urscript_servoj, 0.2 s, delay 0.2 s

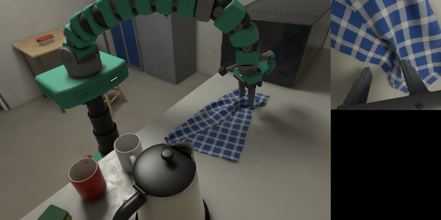R joints -13 23 -6 9 6 24 -34, 713 276 958, 7 7 -99, -83 55 -2, 50. Torso joints 396. Camera 974 -391 1438, -58 54 -61, 73 68 -10
servoj([-0.2297, 0.3974, -0.0999, 0.1509, 0.1119, 0.4146, -0.6008])
rq_move(140)
set_torso([0.396])

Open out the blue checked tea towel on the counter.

servoj([-0.2506, 0.4190, -0.1211, 0.1089, 0.0441, 0.4786, -0.4816])
